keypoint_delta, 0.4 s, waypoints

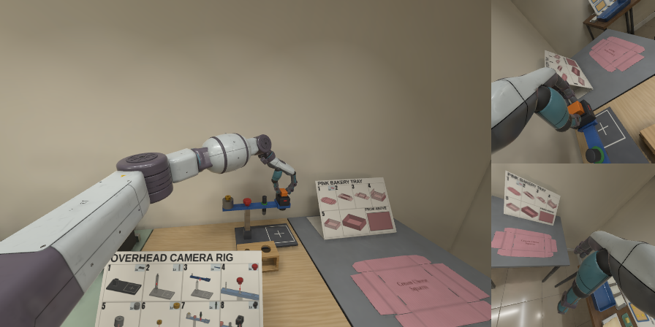R 754 204 98, 0 100 0, 41 0 91, 119, tips 21 -13 152, 30 130 154, 6 130 155. L 181 359 723, 2 100 6, -99 3 -11, 28, tips 21 -34 153, 30 -82 154, 6 -83 154. Base. Head 25 17. Camera 1449, 0 30 95, 100 0 0

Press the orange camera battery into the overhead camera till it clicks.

R500500499i500500500m500500500 L501444500484500499515499503t500508500i500492500m500492500 B500500500
